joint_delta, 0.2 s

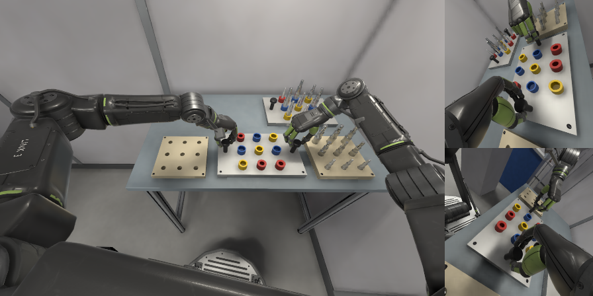R joints 67 28 -50 56 94 -96 -82, 552 -188 85, 0 0 -100, -26 97 0, 31, tips 15 22 124, 23 68 126, 6 70 125, -10 40 66, -21 39 60. L joints 86 41 -97 105 67 -48 29, 504 75 84, 0 0 -100, -73 69 0, 26, tips 14 -26 124, 24 -66 126, 6 -67 125, -10 -43 56, -22 -42 51. Torso joints 437. Base. Camera 100 14 550, 62 12 -77, 18 -98 0

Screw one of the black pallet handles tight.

R498500500499499503500497t500499500i500496500m500496501r500500500l500500500 L505498492431712547170485t500484496i498510497m500509497r500501500l501500500 T502 B500500500
